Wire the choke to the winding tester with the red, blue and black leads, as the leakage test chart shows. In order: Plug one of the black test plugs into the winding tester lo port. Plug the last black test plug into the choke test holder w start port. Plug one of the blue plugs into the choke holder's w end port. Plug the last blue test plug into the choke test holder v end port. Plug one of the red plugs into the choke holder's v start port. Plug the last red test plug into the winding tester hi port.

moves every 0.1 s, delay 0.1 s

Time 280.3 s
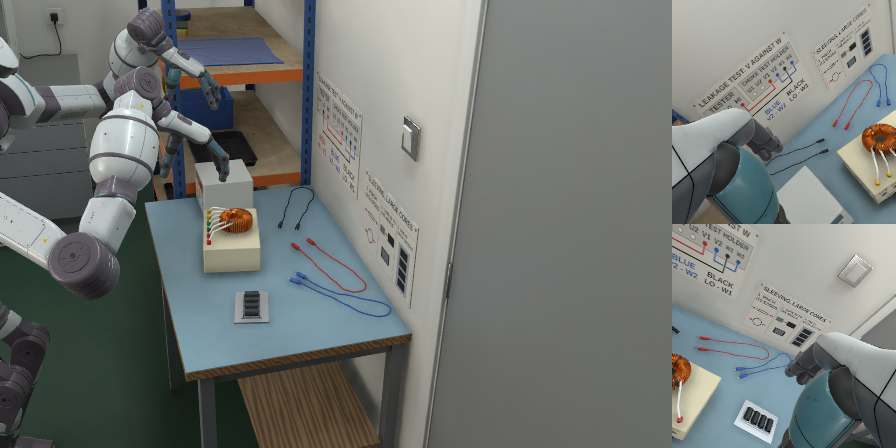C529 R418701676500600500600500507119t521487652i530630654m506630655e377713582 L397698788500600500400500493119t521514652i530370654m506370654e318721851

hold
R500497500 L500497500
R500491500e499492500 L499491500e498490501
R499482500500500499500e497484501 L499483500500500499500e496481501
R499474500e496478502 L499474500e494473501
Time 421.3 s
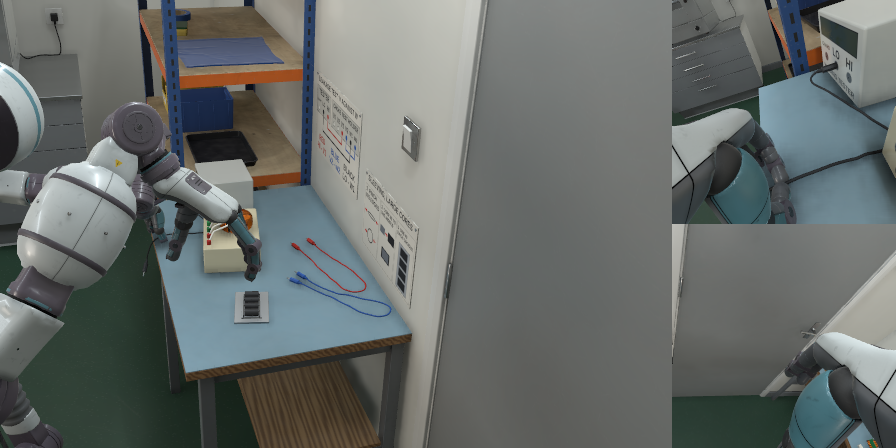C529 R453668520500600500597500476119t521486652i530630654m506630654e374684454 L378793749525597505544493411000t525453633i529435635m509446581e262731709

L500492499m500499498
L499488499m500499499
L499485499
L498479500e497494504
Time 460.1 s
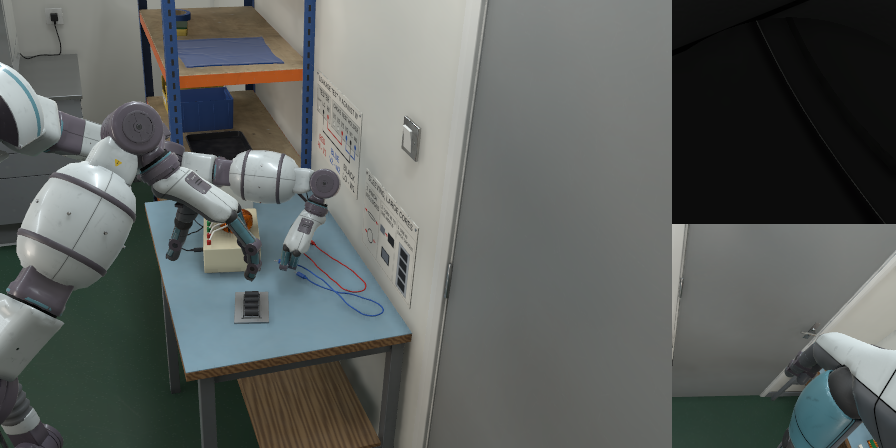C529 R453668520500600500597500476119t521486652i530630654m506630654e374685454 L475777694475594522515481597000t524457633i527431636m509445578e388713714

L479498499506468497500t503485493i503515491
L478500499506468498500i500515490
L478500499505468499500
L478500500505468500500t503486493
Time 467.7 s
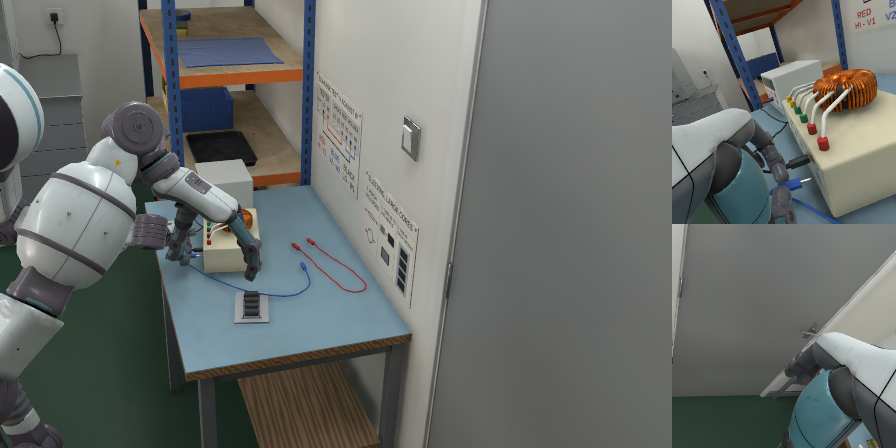C529 R453668520500600500597500476119t521486652i530630654m506630654e374684454 L404783709524593527517523404000t524456634i529432637m509444578e285751697

hold
L501500500
L503501500
L504501500
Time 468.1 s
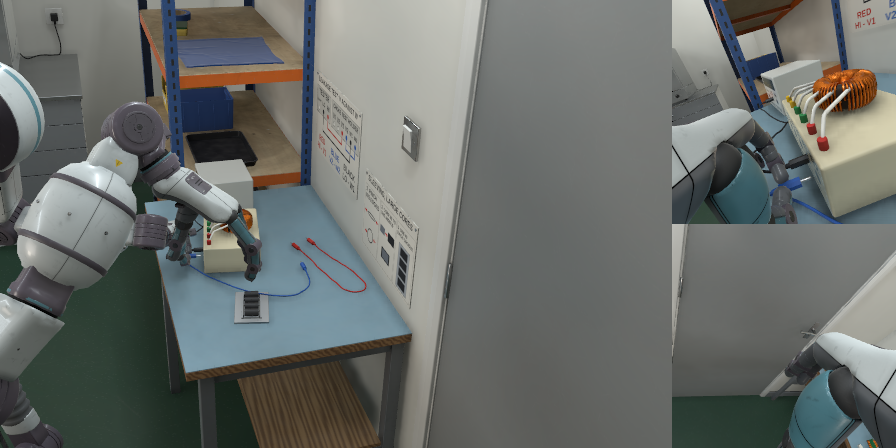C529 R453668520500600500597500476119t521486652i530630654m506630654e374684454 L405784709524593527517523404000t524457634i528432637m509444578e285751697

L504501500
L503500501
L503500501
L503500500
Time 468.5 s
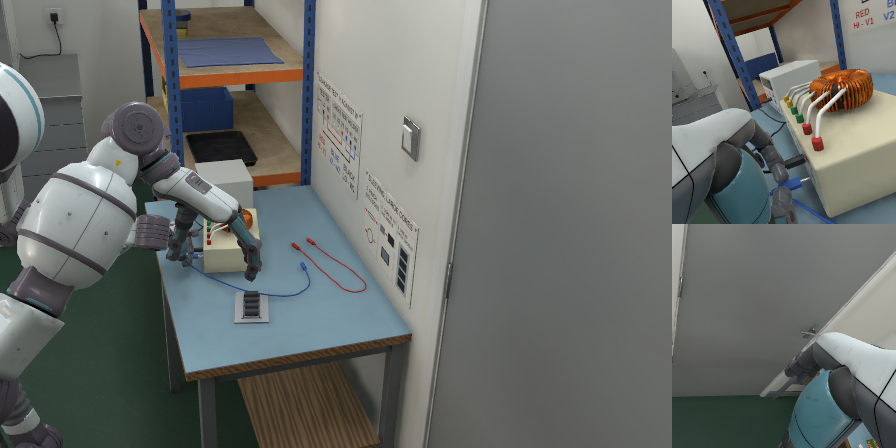C529 R453668520500600500597500476119t521486652i530630654m506630654e374684454 L406784709524593527517523404000t524457634i528432637m509444578e287752697

L502500500
L502500500
L502500501
L504500501
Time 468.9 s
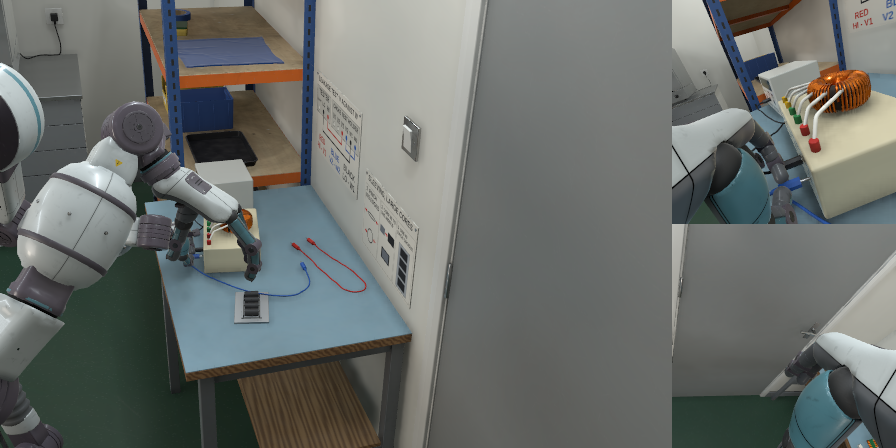C529 R453668520500600500597500476119t521486652i530630654m506630654e374684454 L407784709524593527517523404000t524457634i528432637m509444578e288752697

L504500501
L505500501t503490496m500500501
L499500500t504489495i501510494
hold
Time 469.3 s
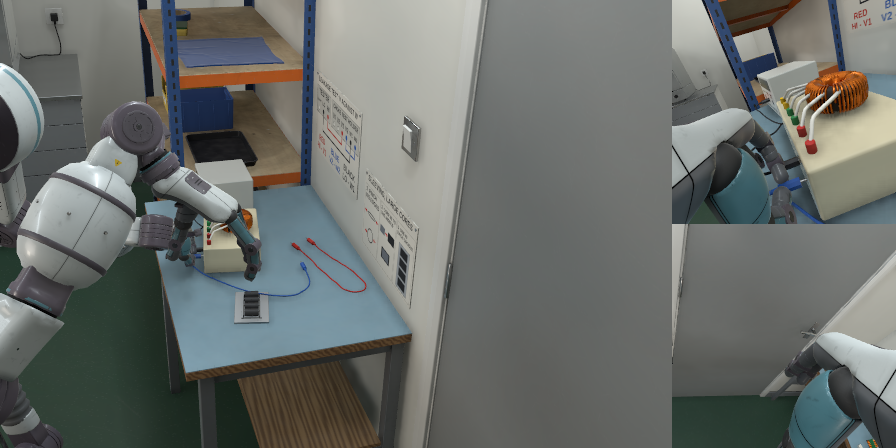C529 R453668520500600500597500476119t521486652i530630654m506630654e374684454 L408784709524593527517523404000t524457634i528432637m509444578e289753697

hold
hold
hold
hold
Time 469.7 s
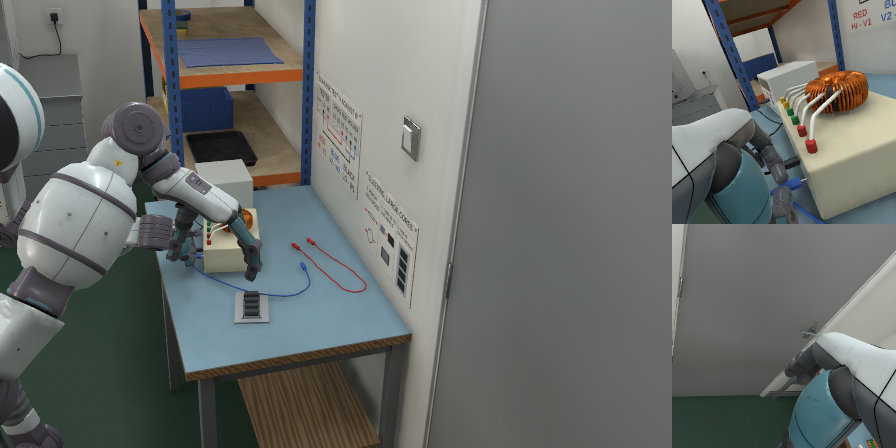C529 R453668520500600500597500476119t521486652i530630654m506630654e374684454 L408784709524593527517523404000t525457634i528432637m509444579e288752696

L501500500t503484492i502515491
L504500501500501500500t503479489i503519488
L508500501500502500500t504477487i503521485
L509500501500503500500t504476486i503522484
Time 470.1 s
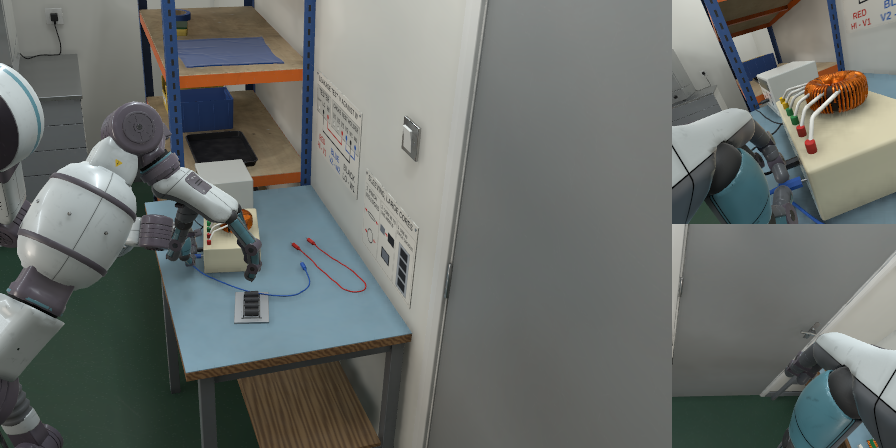C529 R453668520500600500597500476119t521486652i530630654m506630654e374684454 L408784709524593527516523404000t524456634i529432637m509444579e288752697

L507500502500501500500
L505500502500498500500
L504500501500496500500
L505500501500494500500
